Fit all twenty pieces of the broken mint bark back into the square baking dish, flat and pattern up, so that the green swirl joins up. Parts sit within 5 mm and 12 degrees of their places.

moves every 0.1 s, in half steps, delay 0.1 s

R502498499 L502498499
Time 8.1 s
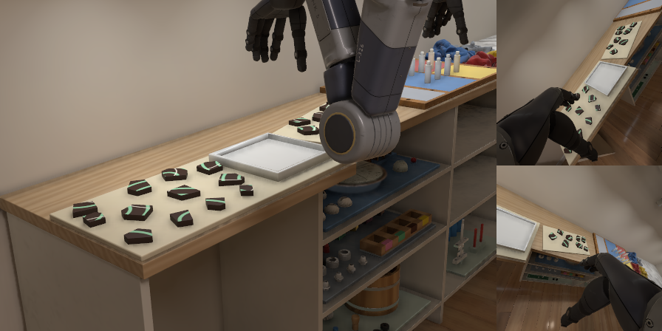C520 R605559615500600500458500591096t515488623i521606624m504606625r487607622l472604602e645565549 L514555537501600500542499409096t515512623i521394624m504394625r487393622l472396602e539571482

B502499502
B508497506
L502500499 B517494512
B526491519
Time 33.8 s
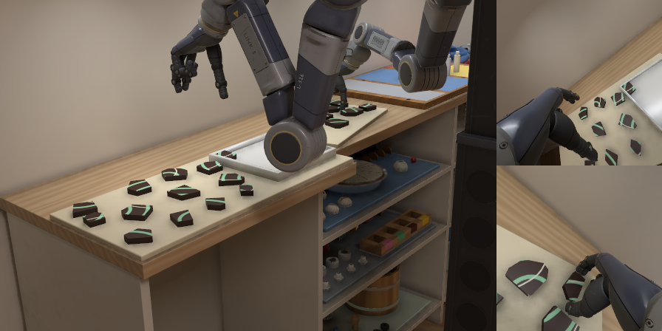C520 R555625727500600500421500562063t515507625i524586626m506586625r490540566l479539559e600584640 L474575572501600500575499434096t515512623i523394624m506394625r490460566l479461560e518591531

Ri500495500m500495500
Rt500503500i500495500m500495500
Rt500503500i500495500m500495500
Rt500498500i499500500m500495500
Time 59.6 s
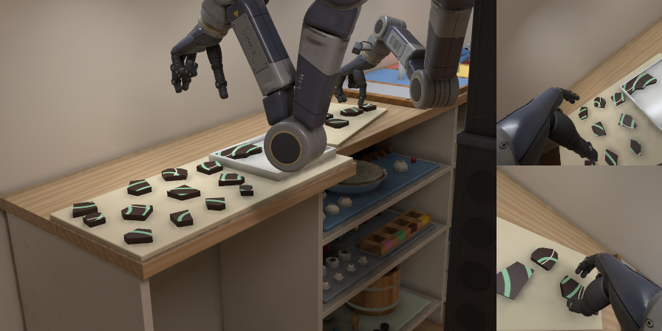C520 R569620714500600500432500573050t515514625i524580625m506579625r490540566l479539559e604591625 L474575572501600500575499434096t515512623i523394624m506394625r490460566l479461560e518591531

R503506500
hold
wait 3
R500500497
R499500496
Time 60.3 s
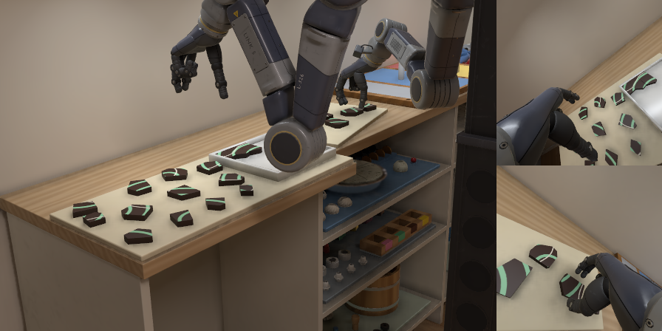C520 R570621715500600500432500573050t515514625i524580625m506579625r490540566l479539559e604591625 L474575572501600500575499434096t515512623i523394624m506394625r490460566l479461560e518591531

hold
hold
hold
R502502499
R503508500
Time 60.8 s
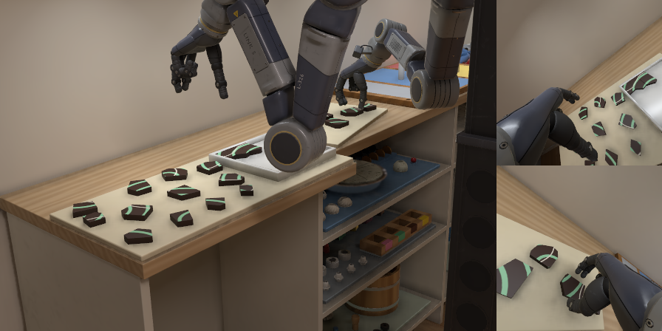C520 R569621714500600500432500573050t515514625i524580625m506579625r490540566l479539559e604591625 L474575572501600500575499434096t515512623i523394624m506394625r490460566l479461560e518591531

R503514500
R502514499
R502512499
R502508499
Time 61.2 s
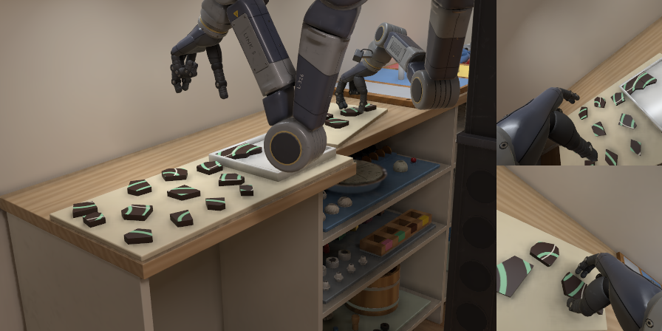C520 R570624715500600500432500573050t515514625i524580625m506579625r490540566l479539559e604591624 L474575572501600500575499434096t515512623i523394624m506394625r490460566l479461560e518591531

R502504499
hold
hold
Rt500504500i500496501m500496500
Rt500505500m500495500
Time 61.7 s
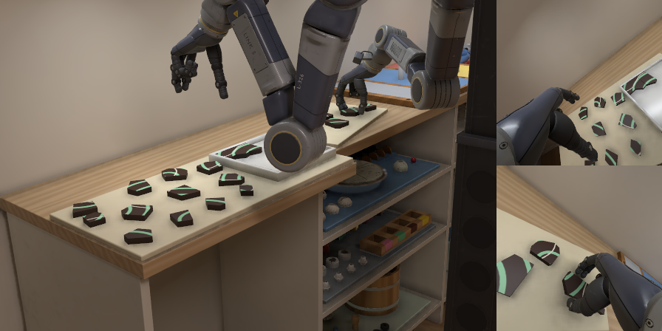C520 R570625715500600500432500573049t515515625i524579625m506579625r490540566l479539559e604591624 L474575572501600500575499434096t515512623i523394624m506394625r490460566l479461560e518591531

Ri500495500m500495500
Rt500504500i500494500m500495500
Rt500504500i500493500m500495500
Rt500500499i500499500m500499500
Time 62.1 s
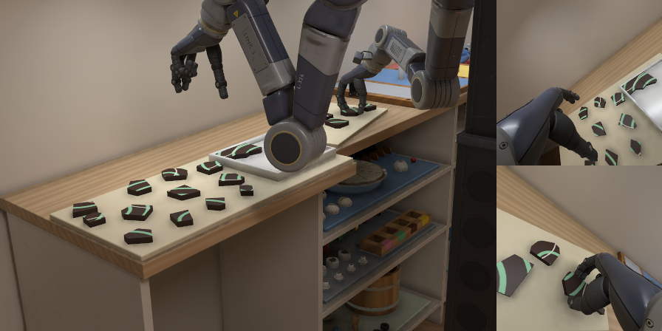C520 R570625715500600500432500573040t515518625i524573626m506573626r490540566l479539559e604591624 L474575572501600500575499434096t515512623i523394624m506394625r490460566l479461560e518591531

Rt500505499i499499499m500499499r500500499
Rt501509499i499498499m500498499r500500497l500500497
Rl501500497
Ri500496499m500496499r500500497
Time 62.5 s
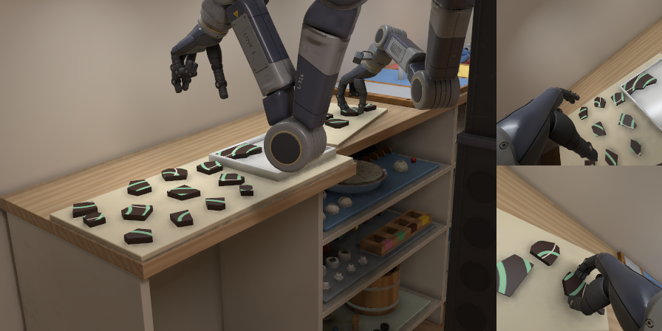C520 R570625715500600500432500573039t515520625i523574625m506573625r490540564l479539557e604591624 L474575572501600500575499434096t515512623i523394624m506394625r490460566l479461560e518591531

Rt500507499i500495499r500500497l501501498
Rl500500498
Rr500500497l500500498
Rr500500497l500500498
hold
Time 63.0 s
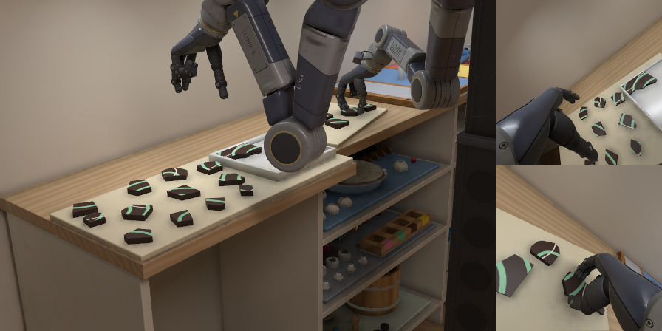C520 R570625715500600500432500573039t515519625i524573625m506573625r490540560l479539554e604591624 L474575572501600500575499434096t515512623i523394624m506394625r490460566l479461560e518591531

hold
R502494499r500501499l500501499
R499486496
R494478490500498500500
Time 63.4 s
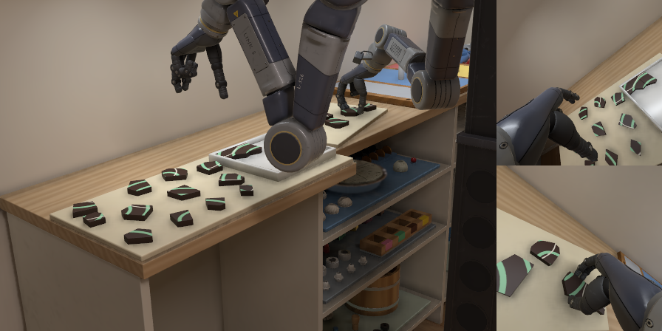C520 R570624715500600500432500573039t515519625i524573625m506573625r490540559l479540553e604591624 L474575572501600500575499434096t515512623i523394624m506394625r490460566l479461560e518591531

R486472483500494500500i500496500r500501499
R479470476500486500500
R474472467500478500500
R467474458500472500500
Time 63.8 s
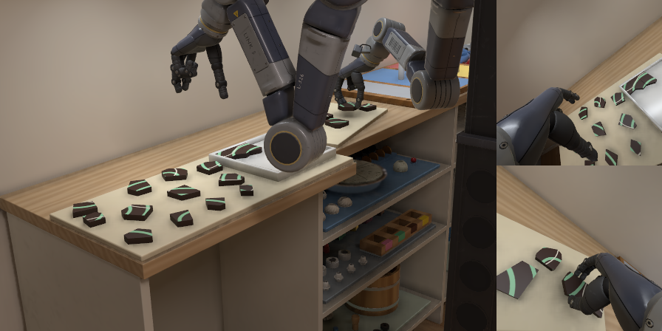C520 R566619711500600500427500568039t515519625i524573626m506573625r490541558l478541552e604591624 L474575572501600500575499434096t515512623i523394624m506394625r490460566l479461560e518591531

R460476450498468501500
R457480447498466501500
R457484447500466500500
R456486445500466500500
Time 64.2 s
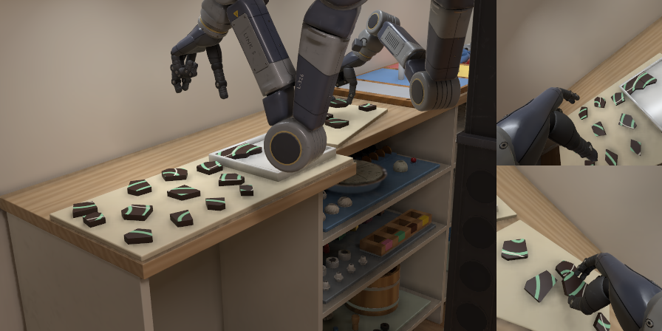C520 R557614700500600500412500548039t515519625i524573626m506573625r490541558l478541552e604592623 L474575572501600500575499434096t515512623i523394624m506394625r490460566l479461560e518591531

R453486445500466500500
R453488445498466501500
R455488444498466501500
R455488444500466500500
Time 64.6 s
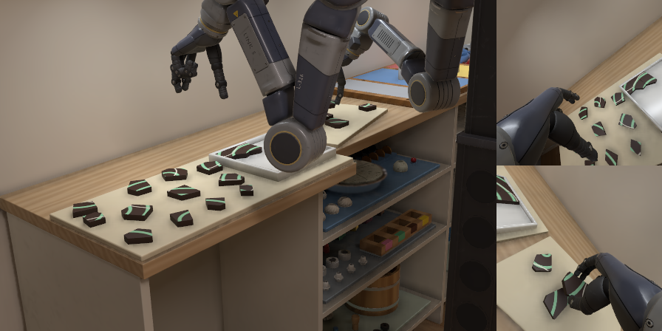C520 R547612688500600500403500524038t515519625i524573626m506573625r490541558l478541552e603592623 L474575572501600500575499434096t515512623i523394624m506394625r490460566l479461560e518591531

R453490445500468500500
R455494447498468501500
R456496445498466501500
R456496445500466500500
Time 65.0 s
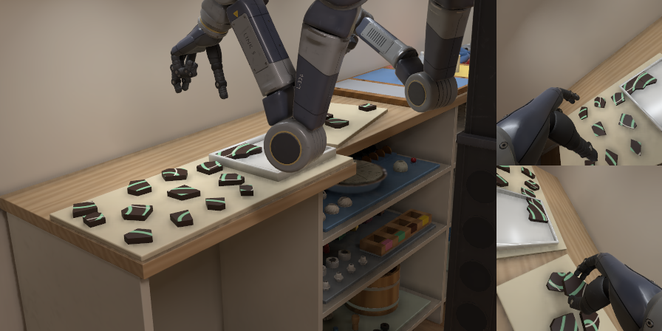C520 R536610676500600500400500498038t515519625i524573626m506573625r490541558l478541552e601591624 L474575572501600500575499434096t515512623i523394624m506394625r490460566l479461560e518591531

R455498444500466500500
R453500445498468501500
R453502445498468501500
R456502445500466500500t501508499i499496499r499501499e487492519
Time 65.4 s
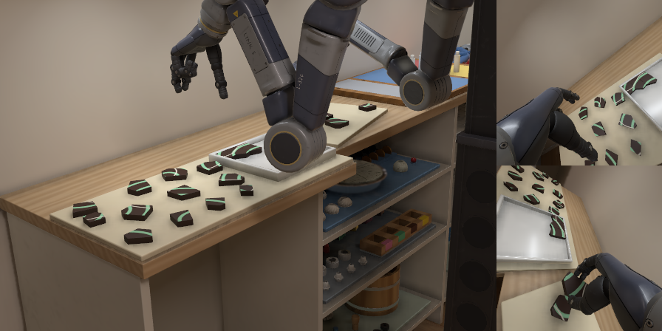C520 R525610664500600499404500473038t515519625i524573626m506573625r490541558l478541552e598590626 L474575572501600500575499434096t515512623i523394624m506394625r490460566l479461560e518591531

R456504445500466500500t500507499i499496499m500496499
R456506448498468501500t500504499i500497499m500497500
R504498502500502500500t499500501i500498501m500499501r500498509l500498507
Rt500501501i500498501m500497501
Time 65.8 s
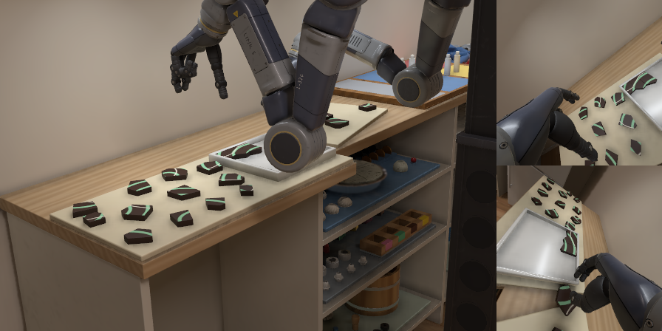C520 R516611654500600499413500451024t515528623i524568624m506568624r490542557l478541553e595589629 L474575572501600500575499434096t515512623i523394624m506394625r490460566l479461560e518591531

Ri500497501m500496501
Rt500504500i500495500m500495500
Rt500504500i500494500m500495500
Rt500504500i500494500m500495500
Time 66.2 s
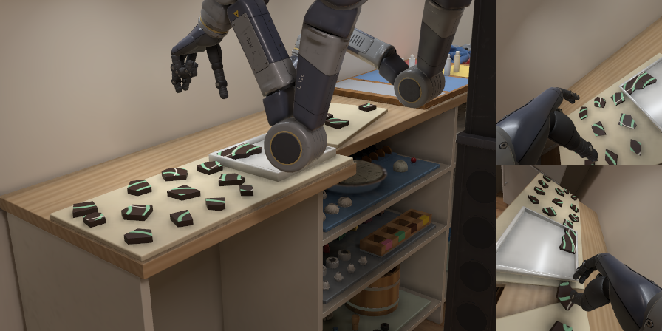C520 R519611657500600500409500458019t515530624i524564626m506563625r490540566l478539559e596589628 L474575572501600500575499434096t515512623i523394624m506394625r490460566l479461560e518591531

Rt500504500i500494500m500495500
Rt500504500i500494500m500495500
Rt500504500i500494500m500495500
Rt500504500i500494500m500495500
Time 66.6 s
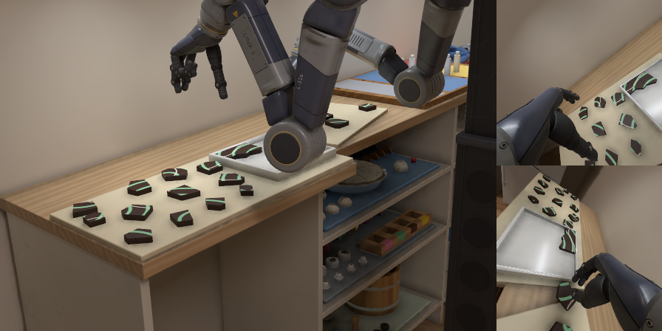C520 R519611657500600500409500458007t515535624i524556626m506557625r490540566l478539559e596589628 L474575572501600500575499434096t515512623i523394624m506394625r490460566l479461560e518591531

Rt500504500i500495499m500495500
Rt499504500m500496500
R501498502500504500500t499504500m500497500
R503496503500510500500t500497500i500507500m500506500
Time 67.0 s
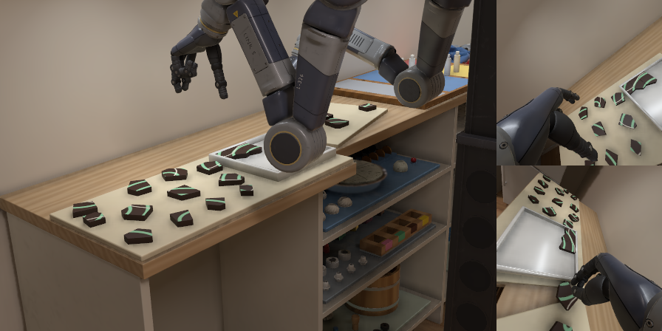C520 R519611657500600499409500458000t515539624i524551625m506551626r490540566l478539559e596589628 L474575572501600500575499434096t515512623i523394624m506394625r490460566l479461560e518591531

R504494505501518502500t500496500
R504494505500524503500t500498500i500505500m500504500
R505496506498528501500t500492500i500509500m500508500
R502496506500530500500t500496500i500504500m500504500
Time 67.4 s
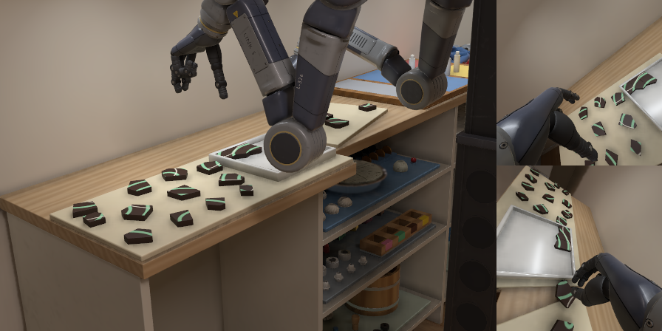C520 R520610659499600499404499473005t515537625i524557625m506557626r490540566l478539559e598590625 L474575572501600500575499434096t515512623i523394624m506394625r490460566l479461560e518591531

R502498506501530502500t500489500i500511501m500511500
R502502506501530502500t500497500i500503500m500503500
R504508505500530500500t500490500i500510500m500510500
R504514505500528500500t500498500i500502500m500502500
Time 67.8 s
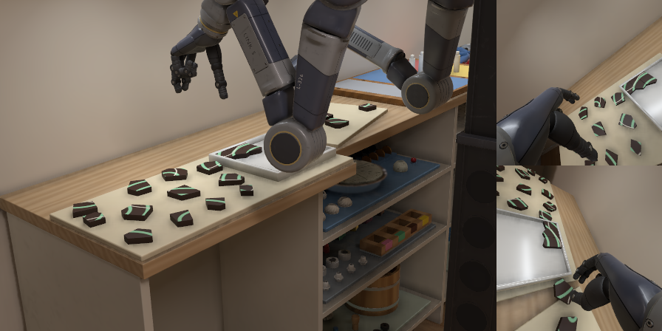C520 R520610660499600500400499496023t515528625i524566625m506566625r490540566l478539559e600592620 L474575572501600500575499434096t515512623i523394624m506394625r490460566l479461560e518591531

R505526503501528502500t500490500i500510500m500510500
R505534503501526502500t500490500i500510500m500510500
R504536502501516502500
R503530500
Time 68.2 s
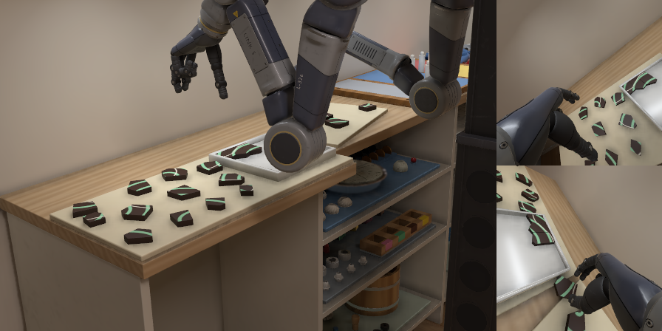C520 R521616661498600500401498515045t515518625i524577625m506577626r490540566l478539559e604593615 L474575572501600500575499434096t515512623i523394624m506394625r490460566l479461560e518591531

R502516499
R502504499500500500500
hold
hold
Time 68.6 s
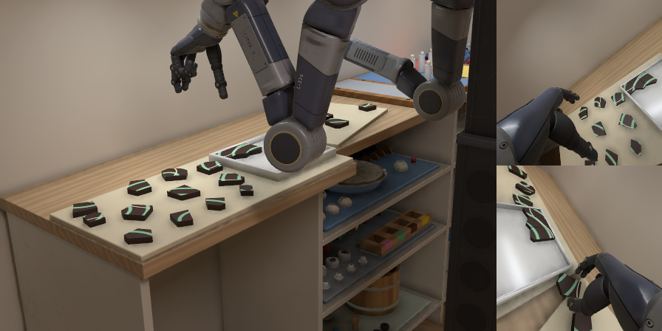C520 R521620661498600500401498517050t515515625i524579625m506580626r490540566l478539559e604593614 L474575572501600500575499434096t515512623i523394624m506394625r490460566l479461560e518591531

R499506498500502500500
R496514498
R497520497500502500500
R500522497
R500520497
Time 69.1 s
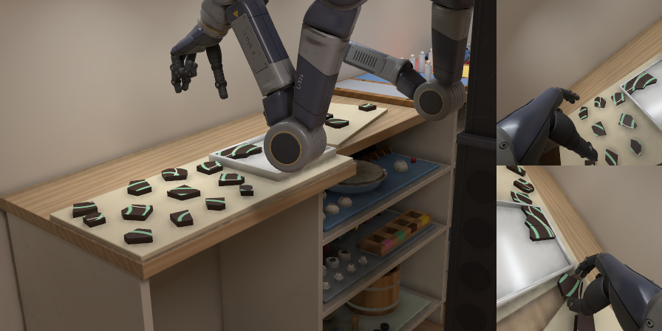C520 R520623661498600500402498518050t515515625i524579625m506580626r490540566l478539559e605594613 L474575572501600500575499434096t515512623i523394624m506394625r490460566l479461560e518591531

R502516499
hold
hold
hold
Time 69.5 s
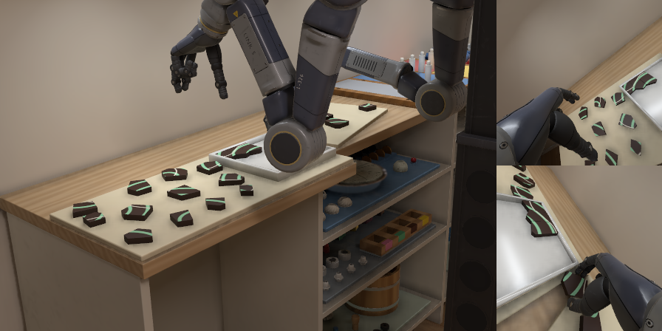C520 R520626661498600500402498518050t515515625i524579625m506580626r490540566l478539559e605594612 L474575572501600500575499434096t515512623i523394624m506394625r490460566l479461560e518591531

Rt500507500i500495500m500495500
hold
Ri500495500m500494500
Rt500500499i500495500m500499500
Rt500499500i500495500
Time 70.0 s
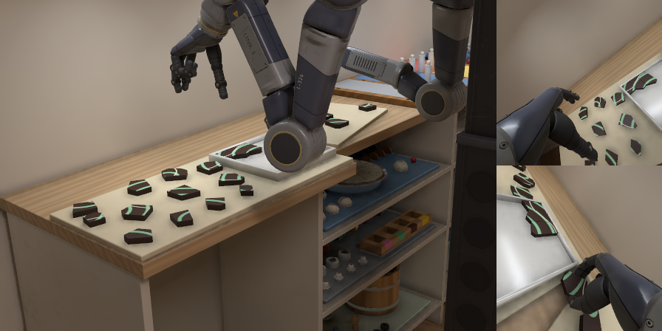C520 R520626661498600500402498518040t515520625i524575625m506575626r490540566l478539559e605594612 L474575572501600500575499434096t515512623i523394624m506394625r490460566l479461560e518591531

Rt500502500i500499500m500498500
Rt501508499i500499500m500496499r500500499l501500499
Rt501512498i500498499m500495498r500500497l501501497
hold
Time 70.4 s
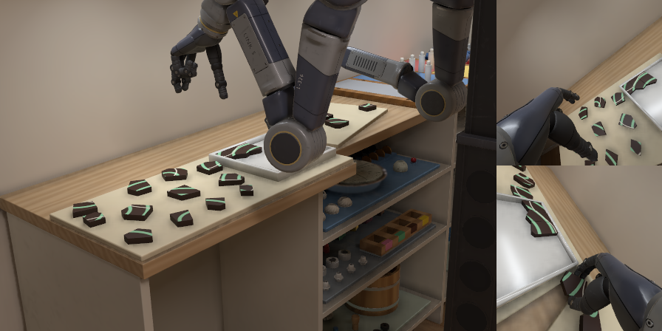C520 R520626661498600500402498518039t515520624i524573626m506574626r490540566l479539559e605594612 L474575572501600500575499434096t515512623i523394624m506394625r490460566l479461560e518591531

Ri499495499m500494499r500500497l501501497
Rr500500497l501500498
R502498499l500500498
R502494499r500500497l500500498
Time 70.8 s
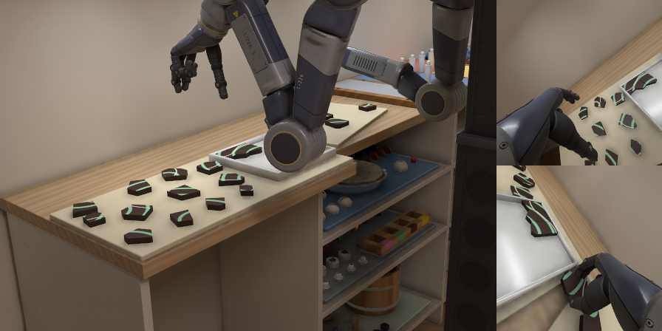C520 R520626661498600500402498518038t515520624i524573625m507574626r490540562l479540555e605594612 L474575572501600500575499434096t515512623i523394624m506394625r490460566l479461560e518591531

R502490499
R500486497r500501497l500501498
R500484497
R499480496
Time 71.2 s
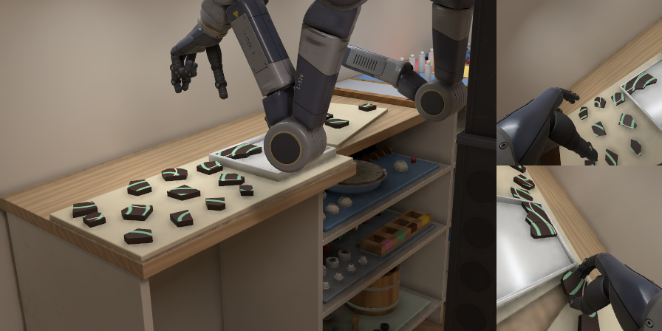C520 R520624661498600500402498518038t515520624i523573625m507574626r490540559l479540553e605594613 L474575572501600500575499434096t515512623i523394624m506394625r490460566l479461560e518591531

R494476490500494500500r500501498l500501498
R489474483500484500500
R483474477500476500500
R482476473500472500500i500498500r500501499
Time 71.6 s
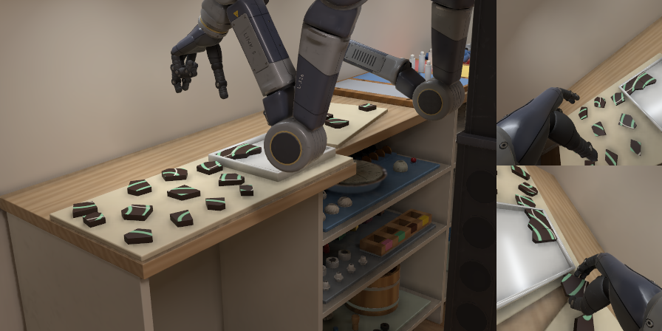C520 R518619659498600500401498510037t514520624i523570625m507573626r490542557l478542551e603593616 L474575572501600500575499434096t515512623i523394624m506394625r490460566l479461560e518591531

R481480472498470501500t502510499m500496499r500502499
R479486473498468501500t502509499
R478488474500468500500t501508499i500498500m500495499
R481490474500468500500t500504499i500496499m500496499
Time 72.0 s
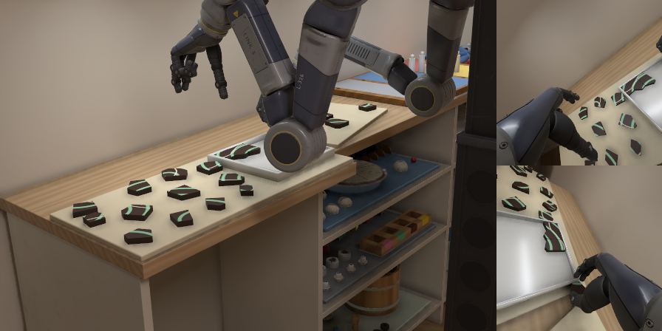C520 R513615653498600499401498487025t516529623i523569625m507569625r490543556l478542551e598592621 L474575572501600500575499434096t515512623i523394624m506394625r490460566l479461560e518591531

R503500500500502500500t499498501i501498500m500498500r500497510l501497509
Rt499499502i501497501m500497501
Ri500498501m500497501
Rt500503500i500496500m500496500r500500503
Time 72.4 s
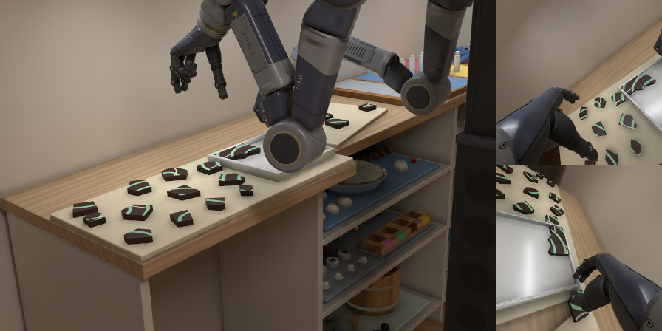C520 R513615652498600499401498484022t515529624i524566626m507566625r490540564l479538559e599592621 L474575572501600500575499434096t515512623i523394624m506394625r490460566l479461560e518591531

Rt500505500i500494500m500495500
Rt500505500i500494500m500495500
Rt500504500i500495500m500495500
Rt500505500i500494500m500495500
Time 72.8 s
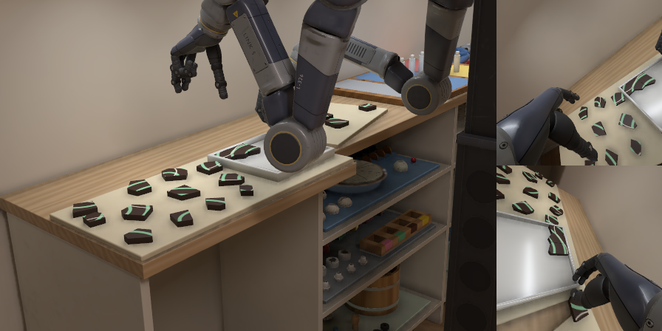C520 R513615652498600499401498485011t515534625i524559626m507560625r490540566l479539560e599592621 L474575572501600500575499434096t515512623i523394624m506394625r490460566l479461560e518591531

Rt500505500i500494500m500495500
Rt500505500i500494500m500495500
Rt500505500i500495500m500495500
R503498503500502500500t500502499i499498499m500499499
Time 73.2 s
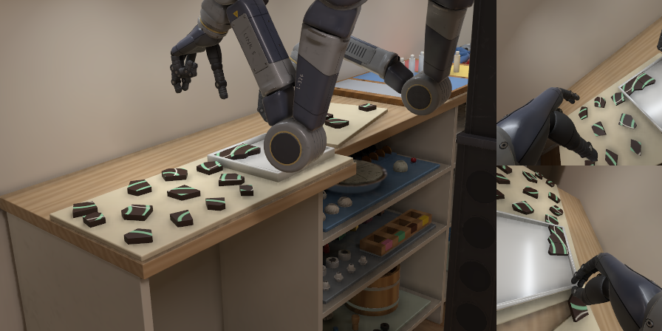C520 R513615652498600499401498485000t515539625i524553626m507554625r490540566l479539560e599592621 L474575572501600500575499434096t515512623i523394624m506394625r490460566l479461560e518591531

R504496507500506500500t500507498i499495498m499497499r500500498l500501499
R505494512500514500500t500509497i498494498m499496498r500500497l500500497
R506492513501522502500i500499500r500500498l501500498
R506492513501528502500t501506498m500499499
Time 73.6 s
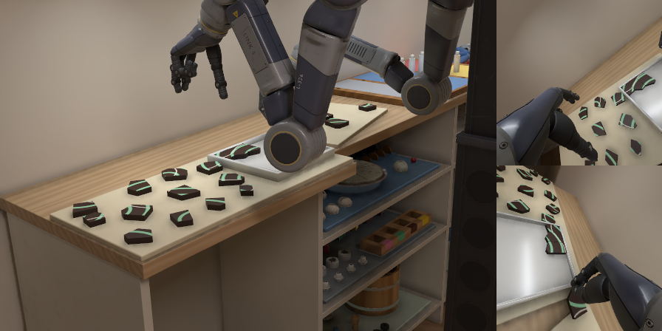C520 R513614654498600499400498492000t514542624i523549625m506551624r490540564l479539558e599592620 L474575572501600500575499434096t515512623i523394624m506394625r490460566l479461560e518591531

R506492513500530500500t501502499i500501499m500501500r500500501l500500501
R503492513500532500500t501490500i501510500m501510501r500500502
R503492513500532500500t500494501i500506500m501504501l500500502
R505494512500532500500t500490501i500511500m500509501
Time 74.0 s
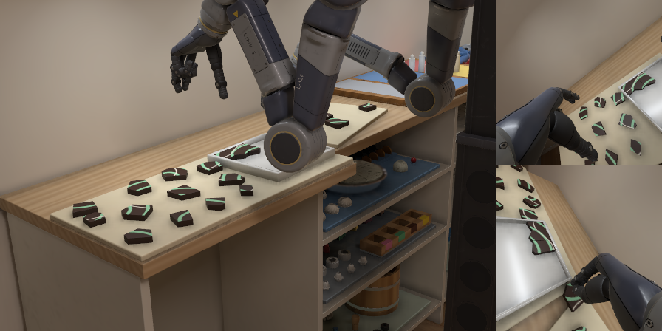C520 R514613658498600500401498516002t515538624i524553626m506556625r490540565l479539558e600593618 L474575572501600500575499434096t515512623i523394624m506394625r490460566l479461560e518591531

R505496512500534500500t500496500i500504499m500503500r500500501l500500501
R505498512500534500500t500491500i500510500m500509500
R505500512501532502500t500497500i500505500m500504500
R503504510503532500500t500493500i500509500m500508500
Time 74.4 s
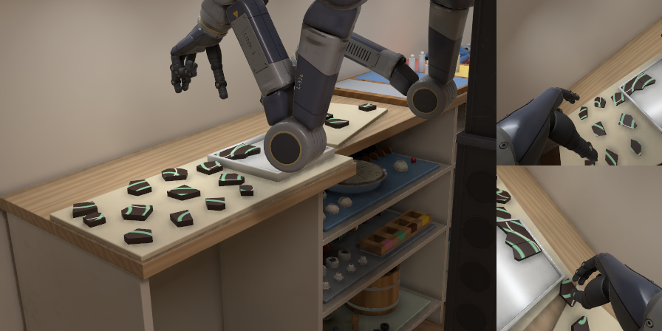C520 R515612661498600500409498541019t515530625i524563625m506564625r490540566l479539559e601593615 L474575572501600500575499434096t515512623i523394624m506394625r490460566l479461560e518591531

R502510509502532499500t500499500i500502500m500502500
R502520509500530500500t500491500i500508500m500508500
R504528507500526500500t500488500i500511500m500512500
R504530505500516500500m500511500
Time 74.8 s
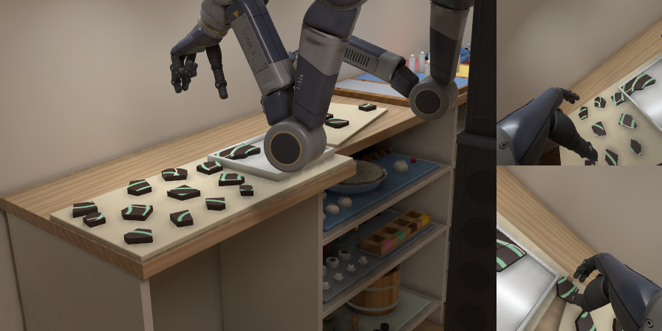C520 R515615663498600501421498561032t515524625i524571626m506571625r490540566l479539560e602593614 L474575572501600500575499434096t515512623i523394624m506394625r490460566l479461560e518591531

R503526500500506500500
R503516497i500502500
R502504499
hold
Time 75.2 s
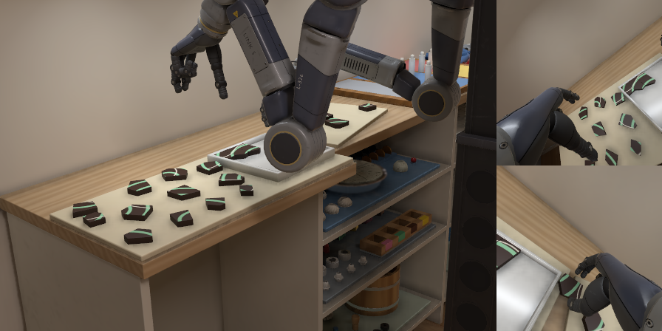C520 R515620663498600501424498565049t515515625i524579625m507579625r490540566l479539560e603593613 L474575572501600500575499434096t515512623i523394624m506394625r490460566l479461560e518591531

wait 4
R503500500
hold
hold
hold
R502504499
R499510498500502500500
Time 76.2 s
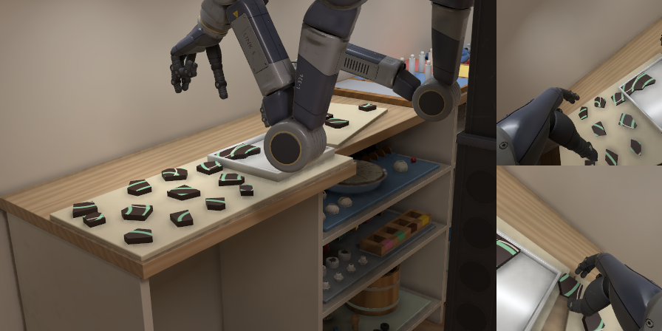C520 R515621663498600501424498565050t515515625i524579625m507579625r490540566l479539560e603593613 L474575572501600500575499434096t515512623i523394624m506394625r490460566l479461560e518591531

R499516498
R500518497
R502516499
R502512499
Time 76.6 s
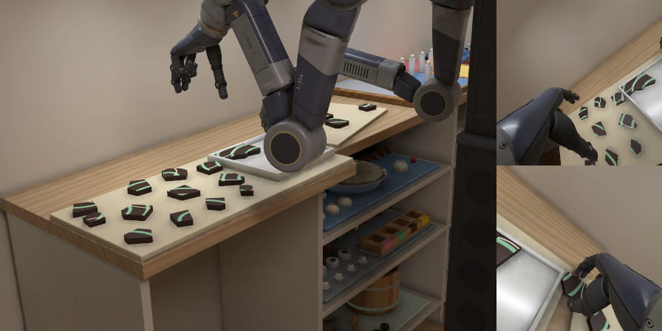C520 R515624663499600501424498565050t515515625i524579625m507579625r490540566l479539560e603594612 L474575572501600500575499434096t515512623i523394624m506394625r490460566l479461560e518591531

hold
hold
Rt500505500i500496500m500495500
Rt500506500i500495500
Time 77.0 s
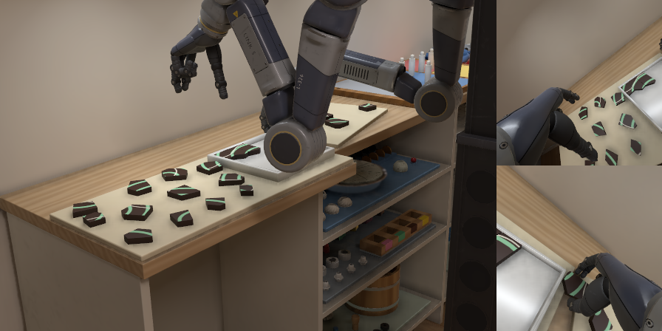C520 R515625663499600501424498565048t515515625i524578625m506579625r490540566l479539560e603594612 L474575572501600500575499434096t515512623i523394624m506394625r490460566l479461560e518591531

R502500499i500495500m500495500
Rt500505500i500495500m500495500
Rt500499500i500499500m500495500
Rt501503499i500498499m500498499
Rt501509498i499497499m500498498r500500497l500501498
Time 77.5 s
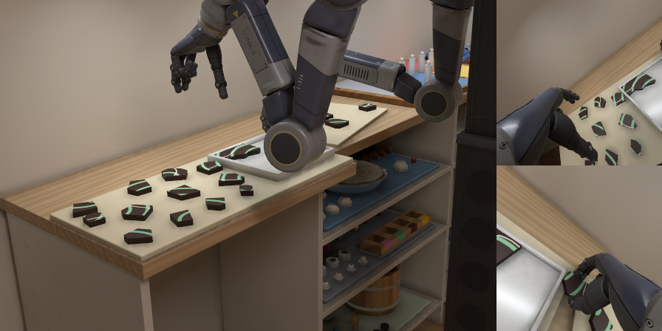C520 R515625663499600501424498565040t515518625i524574626m507573626r490540566l479539560e603594612 L474575572501600500575499434096t515512623i523394624m506394625r490460566l479461560e518591531

Rt501511498l501500497
Ri500496500m500497500r500500497l501500497
Rt500508499m500496500r500500497l501500497
Rr500500497
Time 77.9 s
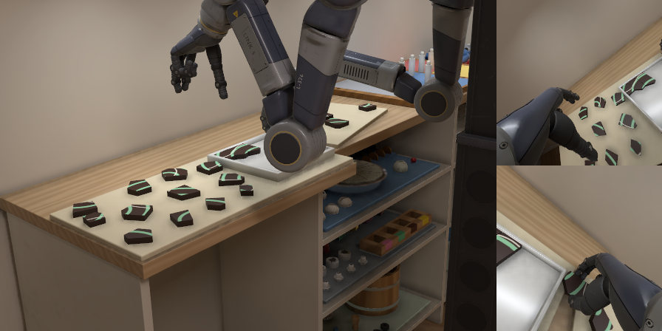C520 R515626663499600501424498565039t515520624i524574625m507574625r490540563l479539557e603594612 L474575572501600500575499434096t515512623i523394624m506394625r490460566l479461560e518591531

R502498499r500500497l500500498
R503494500r500500497l500500498
R504486502
R504470505r500501497l500501498
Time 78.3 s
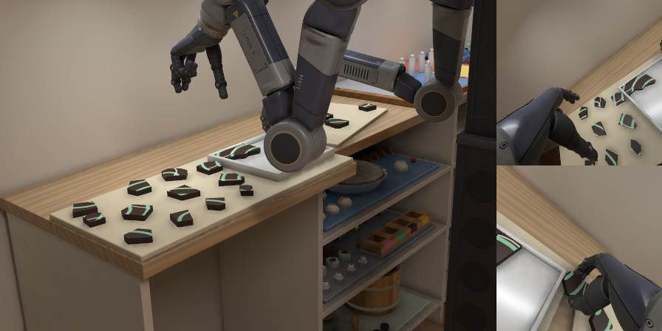C520 R515625663499600501424498565039t515520624i524574626m507574626r491540559l479539554e603594612 L474575572501600500575499434096t515512623i523394624m506394625r490460566l479461560e518591531

R504456505501496502500
R502450499501486502500
R499452490500476500500
R496464485500470500500r499501499l500501499
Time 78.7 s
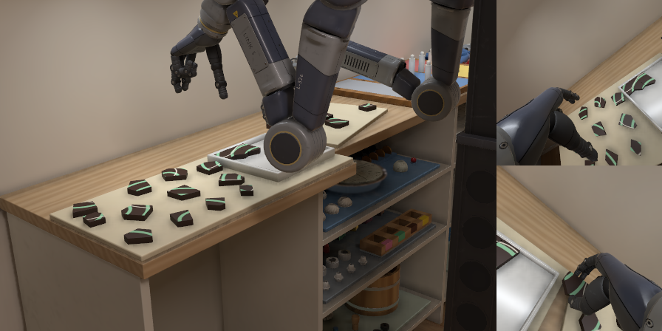C520 R515616663498600502420497560039t515520624i524574626m507574626r491541557l479540552e601593614 L474575572501600500575499434096t515512623i523394624m506394625r490460566l479461560e518591531

R493476482500468500500
R492484481500468500500
R492488481500468500500
R493492482500468500500t501508499r500502499l500501500
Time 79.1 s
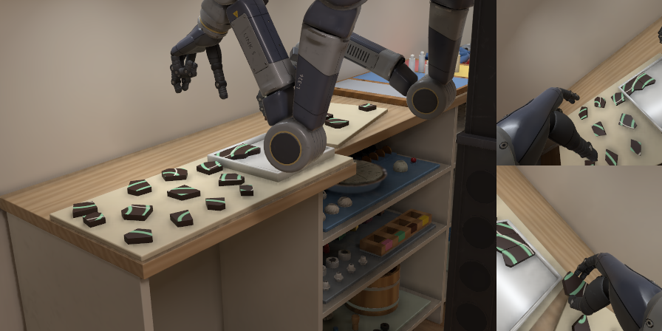C520 R513611659498600501408498539039t515520624i524574626m507574626r490542556l479541551e600593617 L474575572501600500575499434096t515512623i523394624m506394625r490460566l479461560e518591531

R493494480500468500500
R493496480500468500500
R492496481498466501500
R492496481498466501500
